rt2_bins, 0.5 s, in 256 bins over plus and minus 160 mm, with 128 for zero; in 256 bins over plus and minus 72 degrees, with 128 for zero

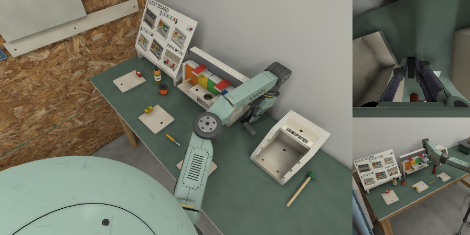R 858 146 57, -13 5 -99, -34 -94 0, 17. Base. Camera 218 -24 784, 41 46 -79, 72 -70 -3

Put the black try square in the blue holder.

0 131 124 138 130 115 117 238 128 128 128
